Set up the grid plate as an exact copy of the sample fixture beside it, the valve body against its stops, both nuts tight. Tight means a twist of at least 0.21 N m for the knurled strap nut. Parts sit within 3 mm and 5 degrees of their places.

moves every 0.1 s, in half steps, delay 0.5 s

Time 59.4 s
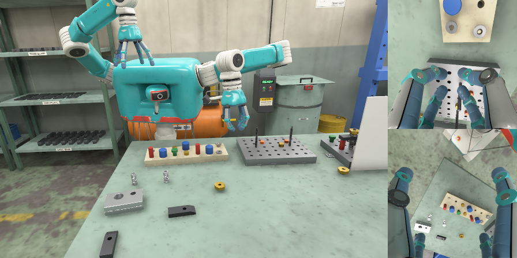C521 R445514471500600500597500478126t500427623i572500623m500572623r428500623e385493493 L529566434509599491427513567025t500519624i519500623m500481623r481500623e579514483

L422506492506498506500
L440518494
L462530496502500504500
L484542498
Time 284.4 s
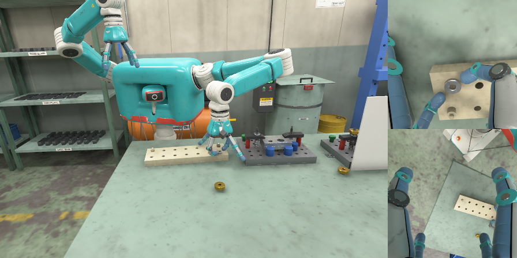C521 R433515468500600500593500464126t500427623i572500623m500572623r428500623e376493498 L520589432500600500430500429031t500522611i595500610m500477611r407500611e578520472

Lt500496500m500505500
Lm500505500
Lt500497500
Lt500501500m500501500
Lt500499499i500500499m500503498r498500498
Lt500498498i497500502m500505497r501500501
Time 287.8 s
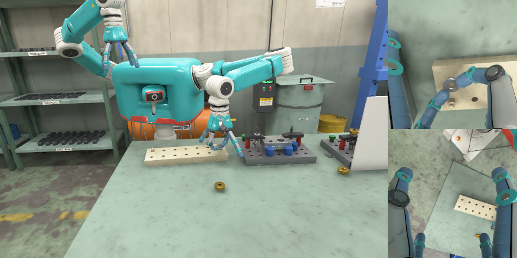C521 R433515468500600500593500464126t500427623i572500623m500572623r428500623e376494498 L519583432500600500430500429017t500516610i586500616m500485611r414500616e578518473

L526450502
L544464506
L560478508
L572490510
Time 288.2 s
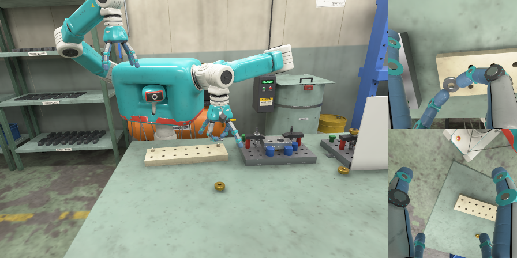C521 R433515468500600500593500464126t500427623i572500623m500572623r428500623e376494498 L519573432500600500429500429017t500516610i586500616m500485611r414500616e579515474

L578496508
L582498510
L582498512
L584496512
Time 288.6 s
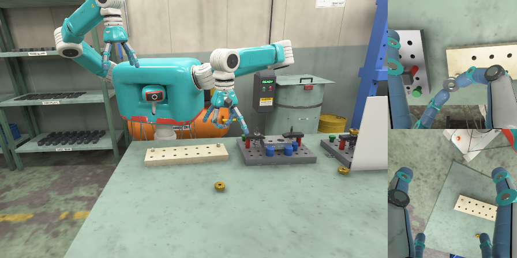C521 R433515468500600500593500464126t500427623i572500623m500572623r428500623e376494498 L528564433500600500430500429017t500516610i586500616m500485611r414500616e582511482

L582496510e508488548
L580498508
L580498508498500498500
L580496508
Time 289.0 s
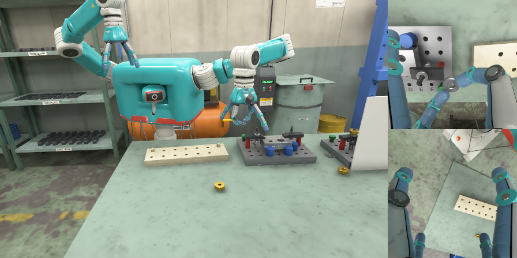C521 R433515468500600500593500464126t500427623i572500623m500572623r428500623e376494498 L546564435500600501430500429017t500516610i586500616m500485611r414500616e585506495

L576496506
L568496506
L556496506
L542498506
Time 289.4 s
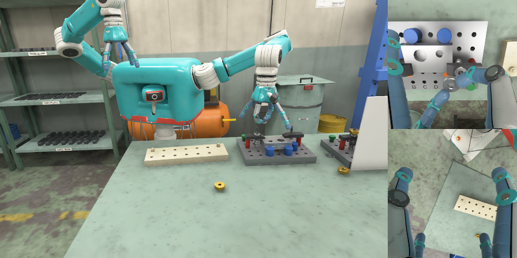C521 R433515468500600500593500464126t500427623i572500623m500572623r428500623e376493498 L563564436500600500429500429017t500516610i586500616m500485611r414500616e586503505

L528502504
L516510502
L508514502
L502514502
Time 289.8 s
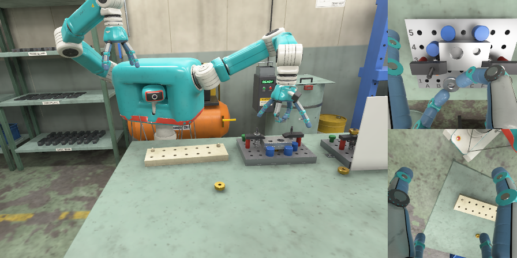C521 R433515468500600500593500464126t500427623i572500623m500572623r428500623e376493498 L577564437500600500430500429017t500516610i586500616m500485611r414500616e586502510

L500512502
hold
hold
L500496502
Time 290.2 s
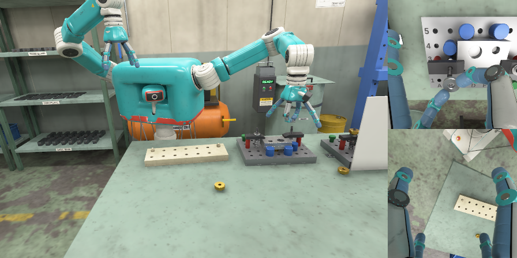C521 R433515468500600500593500464126t500427623i572500623m500572623r428500623e376493498 L582566438500600500430500429017t500516610i586500616m500485611r414500616e586502510

hold
hold
L500498502
L500502504
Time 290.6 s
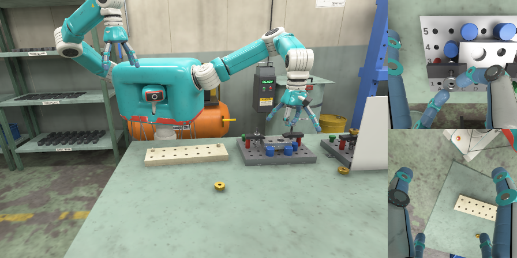C521 R433515468500600500593500464126t500427623i572500623m500572623r428500623e376493498 L582568438501600500430500429017t500516610i586500616m500485611r414500616e586502510

L502502504
L502502502
hold
L500500502
L500500502
hold
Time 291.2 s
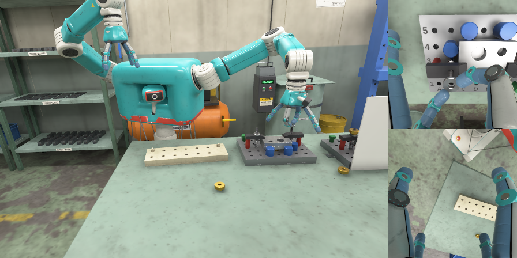C521 R433515468500600500593500464126t500427623i572500623m500572623r428500623e376493498 L582569439501600500430500429017t500516610i586500616m500485611r414500616e586502510

Lt500499500m500503498
hold
hold
L500500502
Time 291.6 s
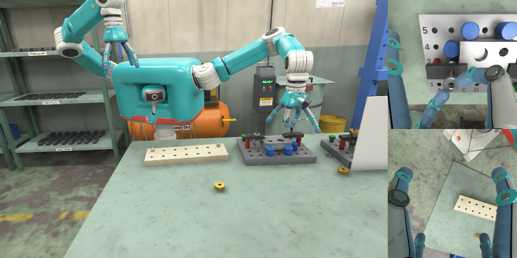C521 R433515468500600500593500464126t500427623i572500623m500572623r428500623e376493498 L582570439501600500430500429017t500516610i586500616m500485611r414500616e586502510

L502502502
L502504500
L500504500
L500506500
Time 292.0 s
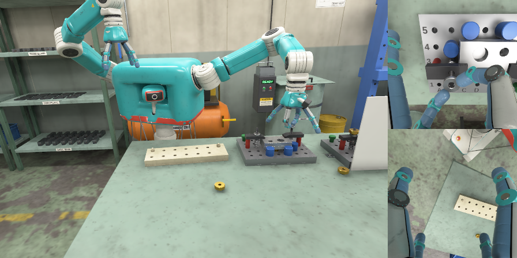C521 R433515468500600500593500464126t500427623i572500623m500572623r428500623e376493498 L582570439501600500430500429017t500516611i586500616m500486610r414500616e586502510

L500508502
L500510502
L500510502
L500508500
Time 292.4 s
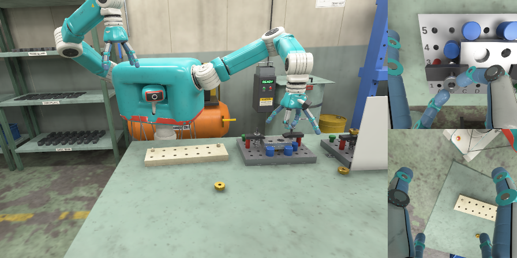C521 R433515468500600500593500464126t500427623i572500623m500572623r428500623e376493498 L583571439501600500430500429017t500516611i586500616m500486610r414500616e586502510

L500508500
L500504502
Lt500497498m500502499r501500500
Li499500500
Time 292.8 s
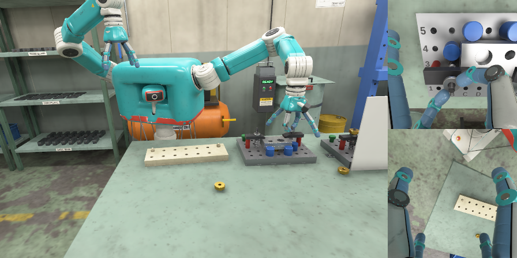C521 R433515468500600500593500464126t500427623i572500623m500572623r428500623e376493498 L583574439501600500430500429017t500516611i586500616m500486610r414500616e586502509

L500496500i499500501r501500501
Lt500498499
Lt500499500i501500500m500501500
Lt500501500m500499500r501500500
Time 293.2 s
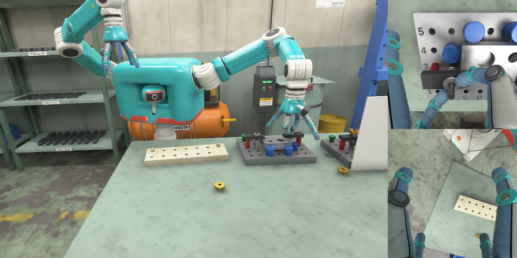C521 R433515468500600500593500464126t500427623i572500623m500572623r428500623e376493498 L583576439501600500430500429017t500516611i586500616m500486610r414500616e586502509

Lt500503500m500498500
Lt500504500i500500499m500496500r500500499
Lt500506500i503500497m500493500r494500496
Li506500495r491500494
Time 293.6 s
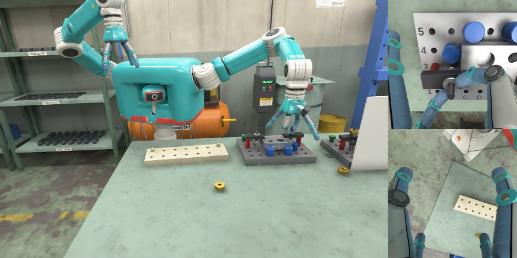C521 R433515468500600500593500464126t500427623i572500623m500572623r428500623e376493498 L583576439501600500430500429017t500516611i586500617m500485611r415500617e586502509

Li509500494r491500494
Lr494500495
Li505500496r496500497
hold
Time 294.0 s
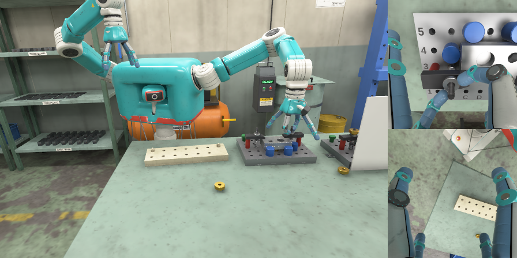C521 R433515468500600500593500464126t500427623i572500623m500572623r428500623e376493498 L582576439501600500430500429024t500520611i586500616m500482611r415500616e586502509

hold
hold
hold
L500486502e504506504
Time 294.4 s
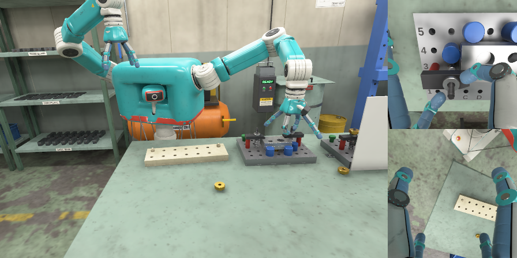C521 R433515468500600500593500464126t500427623i572500623m500572623r428500623e376493498 L582576439501600500430500429031t500523611i595500610m500478611r405500609e586502509

L500472502r500500499
L502462500
L500458500r499500499
L496450498r497500497
L492448494500498502500r497500497
L476462482500486502500r497500497
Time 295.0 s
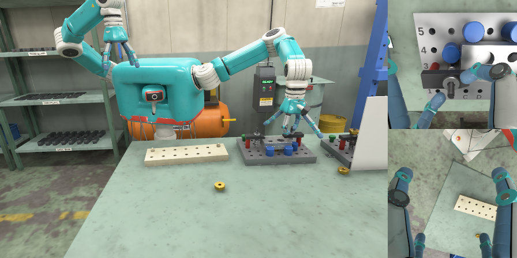C521 R433515468500600500593500464126t500427623i572500623m500572623r428500623e376493498 L582573439500600500430500429031t500523611i596500609m500478611r404500609e587503510

L456482468502474500500r497500497
L446494458502468500500
L442498456500468500500
L440498458500468500500
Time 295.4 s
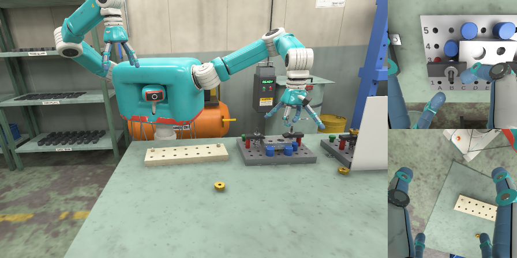C521 R433515468500600500593500464126t500427623i572500623m500572623r428500623e376493498 L582563438500600500430500429031t500523611i596500609m500478611r406500610e587502510

L440498460500468500500
L442496458500468500500
L440496458500466500500
L440498458498466500500
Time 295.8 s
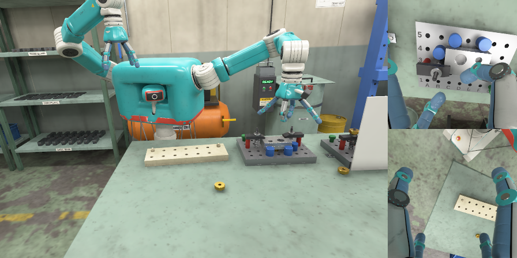C521 R433515468500600500593500464126t500427623i572500623m500572623r428500623e376493498 L573561431500600500444500417031t500523611i596500609m500478611r406500611e586504501

L440500458498468500500
L442500458500468500500
L442500456500468500500
L440500456500468500500
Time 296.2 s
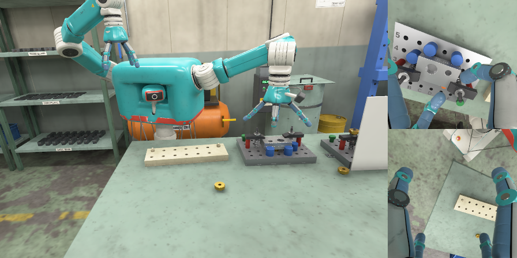C521 R433515468500600500593500464126t500427623i572500623m500572623r428500623e376493498 L558562420500600501469501405031t500523611i596500609m500478611r406500611e584509488

L440500458500468500500e462516442
L440500456500468500500e458512446
L442498456498468500500
L444498458498466500500
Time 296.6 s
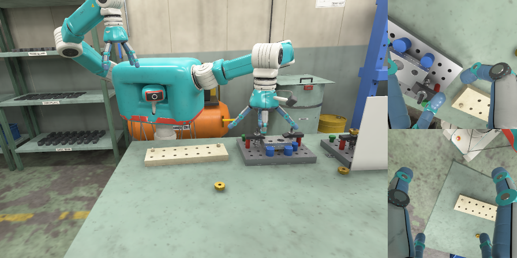C521 R433515468500600500593500464126t500427623i572500623m500572623r428500623e376493498 L547562412500600501490501400031t500523611i596500609m500478611r406500611e579515474

L446500460500468500500
L450512464500470500500
L456526468500470500500
L464546474498474500500
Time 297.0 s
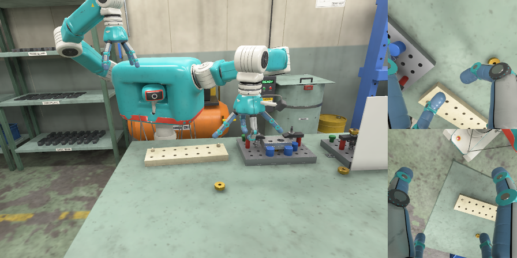C521 R433515468500600500593500464126t500427623i572500623m500572623r428500623e376493498 L533563402500600501515501401031t500523611i596500609m500478611r406500611e570519462

L470560480498478500500
L478560486500482500500
L484554490500486500500
L492538492498490500500
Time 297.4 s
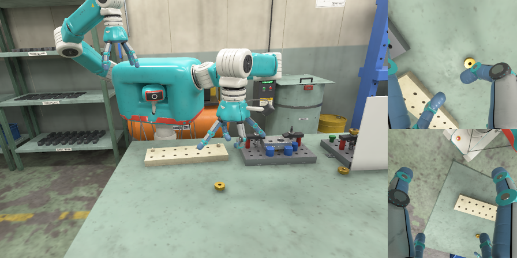C521 R433515468500600500593500464126t500427623i572500623m500572623r428500623e376493498 L521566392500600501541501409031t500523611i596500609m500478611r406500611e560522453

L496526496498494500500
hold
L500500502500498500500
L500496502
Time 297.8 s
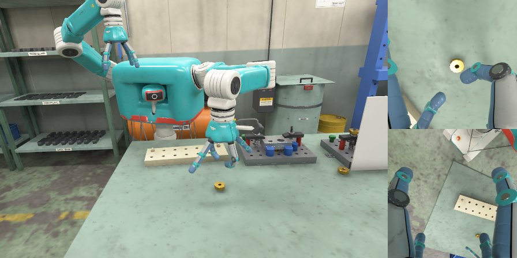C521 R433515468500600500593500464126t500427623i572500623m500572623r428500623e376493498 L516580388500600501553501415031t500523611i596500609m500478611r406500610e555528449

hold
Lt500500501m500499501r498500498
Lt500506506i497500503m500494506r501500501
Lt500517511i490500508m500479513r508500506
